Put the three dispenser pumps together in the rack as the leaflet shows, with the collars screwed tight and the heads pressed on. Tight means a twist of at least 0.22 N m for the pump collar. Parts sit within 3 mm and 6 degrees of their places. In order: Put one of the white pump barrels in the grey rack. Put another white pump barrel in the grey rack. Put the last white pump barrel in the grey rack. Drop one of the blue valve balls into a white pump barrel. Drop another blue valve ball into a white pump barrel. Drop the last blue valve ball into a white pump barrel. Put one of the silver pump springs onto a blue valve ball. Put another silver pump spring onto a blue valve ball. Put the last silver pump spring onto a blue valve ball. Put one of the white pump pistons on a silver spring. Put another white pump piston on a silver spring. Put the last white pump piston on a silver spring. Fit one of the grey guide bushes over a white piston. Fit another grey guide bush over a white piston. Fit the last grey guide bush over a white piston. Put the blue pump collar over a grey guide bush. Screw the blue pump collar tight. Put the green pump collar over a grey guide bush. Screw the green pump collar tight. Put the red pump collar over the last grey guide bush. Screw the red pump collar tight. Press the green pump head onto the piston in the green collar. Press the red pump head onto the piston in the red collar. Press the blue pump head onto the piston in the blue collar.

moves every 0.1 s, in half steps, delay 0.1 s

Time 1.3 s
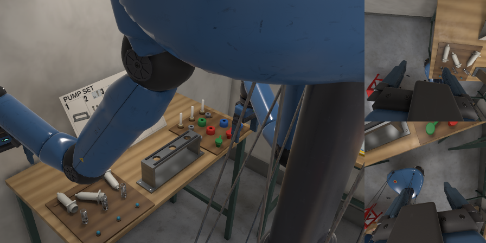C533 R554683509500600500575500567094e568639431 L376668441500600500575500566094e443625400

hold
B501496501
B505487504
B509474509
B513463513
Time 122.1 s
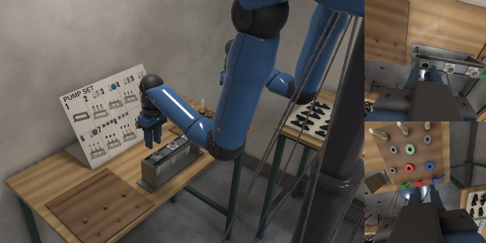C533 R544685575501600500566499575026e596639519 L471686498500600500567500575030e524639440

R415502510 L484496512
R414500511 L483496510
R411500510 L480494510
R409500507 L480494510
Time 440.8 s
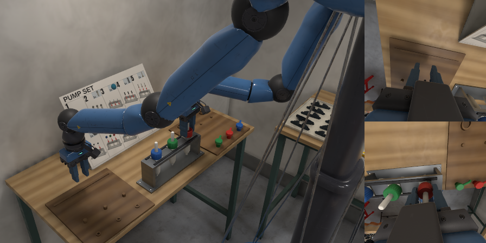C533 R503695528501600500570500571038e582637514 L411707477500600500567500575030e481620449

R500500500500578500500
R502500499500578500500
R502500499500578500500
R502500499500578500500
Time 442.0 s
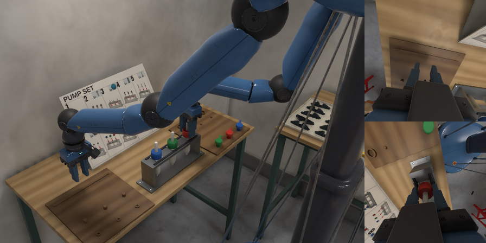C533 R504695528500600499554499416038e582637514 L411707477500600500567500575030e481620449

R500498500500538500500
R500498500500512500500
hold
hold
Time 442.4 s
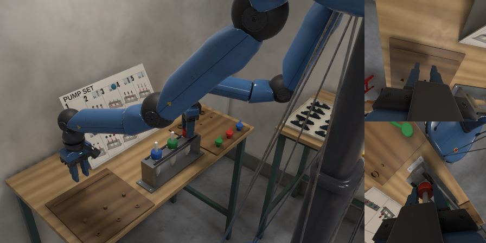C533 R504695528500600499531499405038e582637514 L411707477500600500567500575030e481620449

R500500500500500500520
hold
hold
hold
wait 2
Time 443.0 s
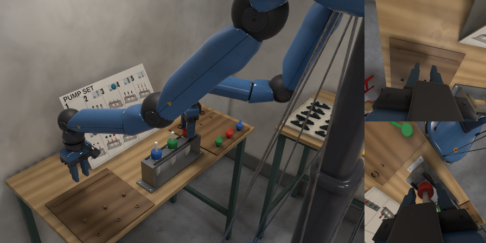C533 R504695528500600499531499405058e582637514 L411707477500600500567500575030e481620449

hold
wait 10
R500498500500492500500
R500498500500470500500
R500500500500448500500
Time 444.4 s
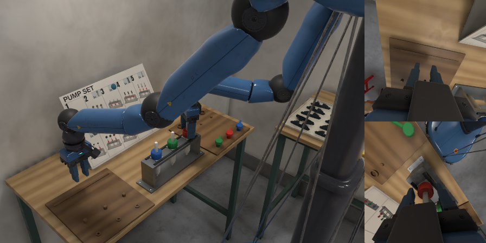C533 R504695528500600499541499409058e582637514 L411707477500600500567500575030e481620449

R502500499500440500500
R502500499500440500500
R500500500500440500500
R500498500500440500500
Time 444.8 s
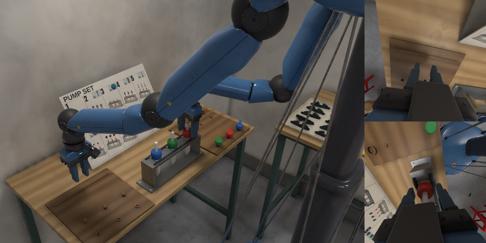C533 R504695528501600499577499437058e582637514 L411707477500600500567500575030e481620449

R500498500500440500500
R500500500500440500500
R499500498500438500500
R500500497500440500500
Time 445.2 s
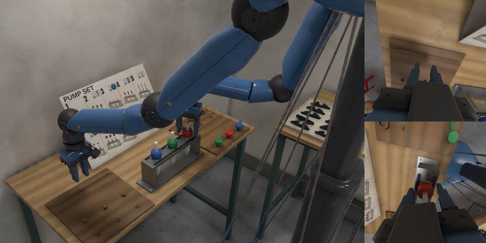C533 R503695528501600500598499479058e582637514 L411707477500600500567500575030e481620449

R502500499500440500500
R501500502498440501500
R501498502498440501500
R500498500500440500500
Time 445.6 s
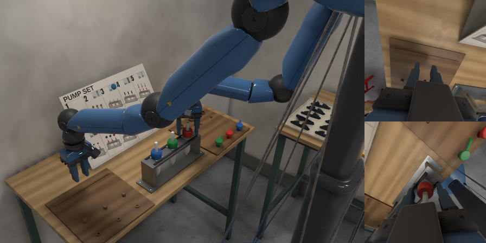C533 R504695528501600499597500524058e582637514 L411707477500600500567500575030e481620449

R500500500502440499500
R500500500500438500500
R500500500500438500500
R500500500500440500500
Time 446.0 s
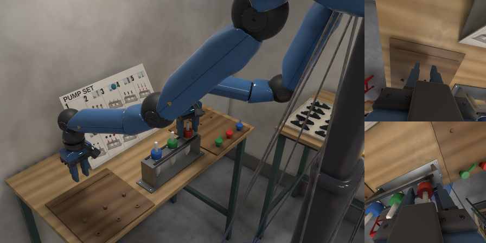C533 R503695528501600500575499566058e582637514 L411707477500600500567500575030e481620449

R500498500500440500500
R500498500500440500500
R500500500500440500500
R500500500500440500500
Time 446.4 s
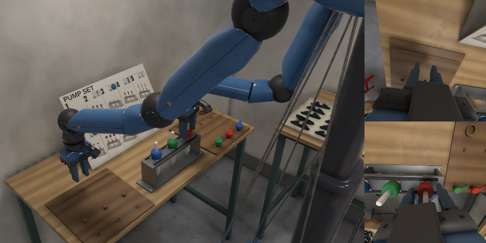C533 R503695528501600500538499592058e582637514 L411707477500600500567500575030e481620449

R500500500500440500500
R500500500500440500500
R501498502500440500500
R501498502500440500500
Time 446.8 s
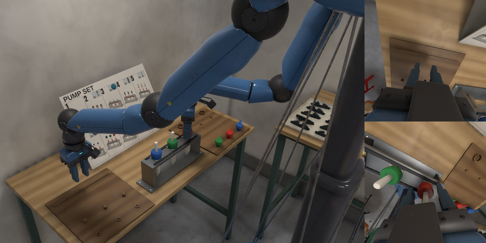C533 R503695528501600501493499600058e582637514 L411707477500600500567500575030e481620449

R502500499500448500500
R502500499500470500500
hold
hold
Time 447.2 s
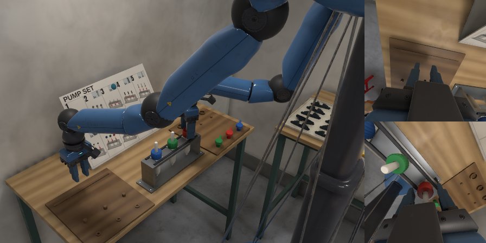C533 R504695528501600501469500595058e582637514 L411707477500600500567500575030e481620449

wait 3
R499500498
hold
hold
R500500500500500500496
hold
hold
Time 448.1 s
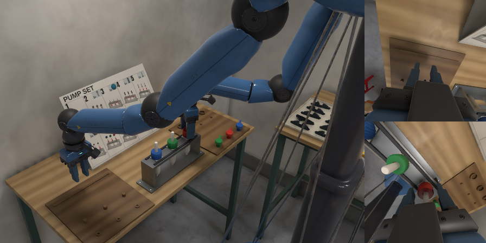C533 R503695528501600501469500595058e582637514 L411707477500600500567500575030e481620449

hold
R501498502500500500496
hold
R502500499500500500496
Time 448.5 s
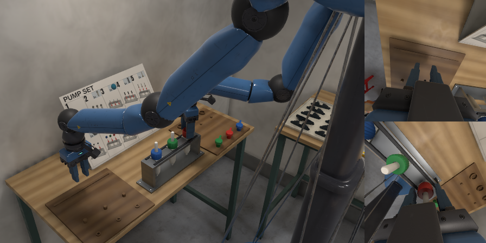C533 R503695528501600501469500595050e582637514 L411707477500600500567500575030e481620449

hold
R500500500500500500496
hold
R500498500500500500496
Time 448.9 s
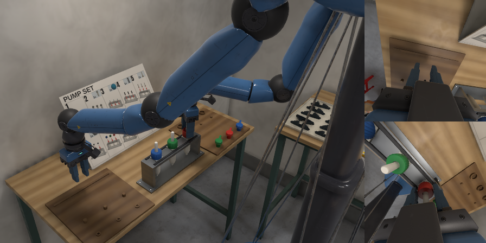C533 R503695528501600501469500595042e582637514 L411707477500600500567500575030e481620449

hold
R500500500500500500496
hold
hold
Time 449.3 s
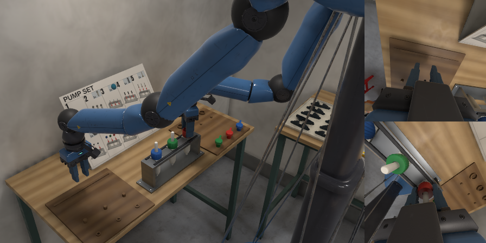C533 R503695528501600501469500595038e582637514 L411707477500600500567500575030e481620449

hold
hold
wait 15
R500498500500510500500
R500498500500540500500
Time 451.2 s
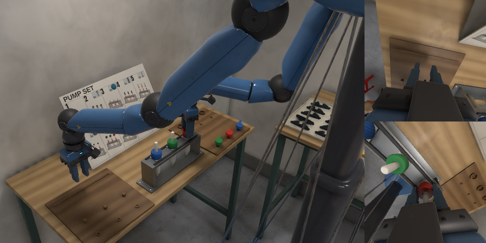C533 R503695528501600501472500596038e582637514 L411707477500600500567500575030e481620449

R500500500500566500500
R500500500500576500500
R500500500501578502500
R500500500501578502500
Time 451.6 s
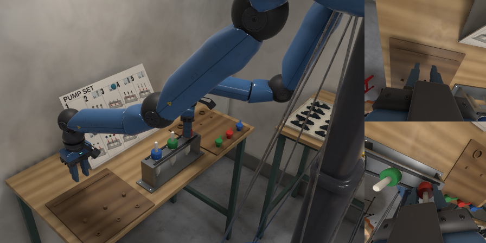C533 R503695528501600500525499597038e582637514 L411707477500600500567500575030e481620449

R500498500500578500500
R500498500500578500500
R500500500500578500500
R500500500500578500500
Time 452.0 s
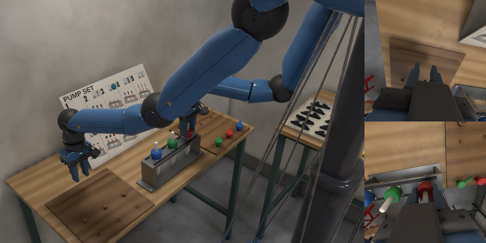C533 R503695528501600500575499566038e582637514 L411707477500600500567500575030e481620449

R500500500500578500500
R500500500500578500500
R500500500500578500500
R500500500500578500500
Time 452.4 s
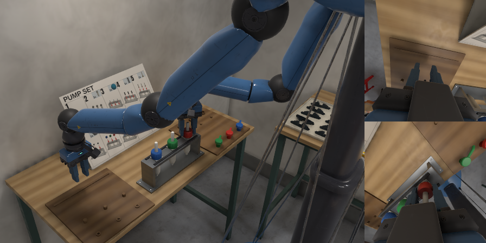C533 R503695528501600499599499512038e582637514 L411707477500600500567500575030e481620449

R500500500500578500500
R500500500500578500500
R500500500500578500500
R500500500500580500500
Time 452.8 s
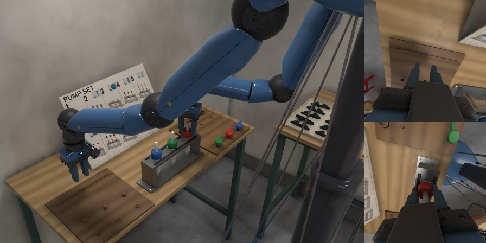C533 R503695528501600499589499454038e582637514 L411707477500600500567500575030e481620449

R500500500500580500500
R500500500500578500500
R500500500500578500500
R500500500502568499500
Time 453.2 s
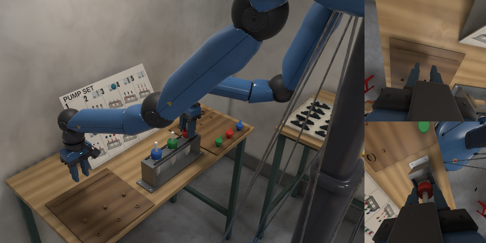C533 R504696528500600498547499412038e582637514 L411707477500600500567500575030e481620449

R500498500500538500500
R500498500500512500500
hold
hold
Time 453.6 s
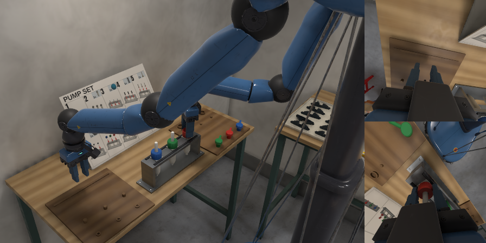C533 R504695528500600499531499405038e582637514 L411707477500600500567500575030e481620449

R500500500500500500520
hold
hold
hold
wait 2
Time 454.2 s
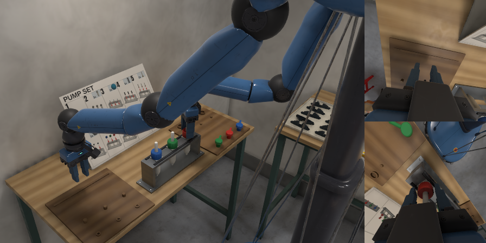C533 R503695528500600499531499405058e582637514 L411707477500600500567500575030e481620449

hold
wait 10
R500498500500492500500
R502498499500470500500
R502500499500448500500
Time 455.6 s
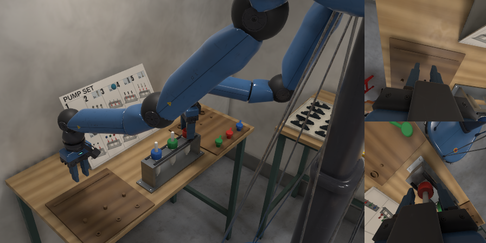C533 R503695528500600499536499407058e582637514 L411707477500600500567500575030e481620449

R500500500500440500500
R500500500500440500500
R500500500500440500500
R501500502500440500500
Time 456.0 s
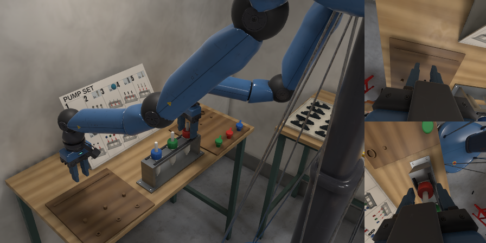C533 R504696528501600499573499432058e582637514 L411707477500600500567500575030e481620449

R501498502500440500500
R500498500500440500500
R500500500500440500500
R500500500500440500500
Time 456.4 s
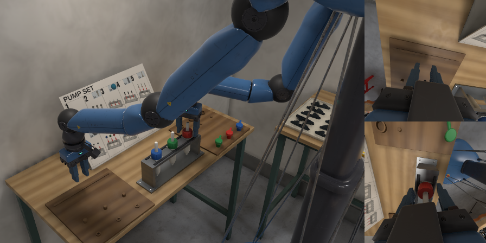C533 R503695528501600500596499472058e582637514 L411707477500600500567500575030e481620449

R502500499500438500500
R502500499500438500500
R501500502500440500500
R500498500500440500500
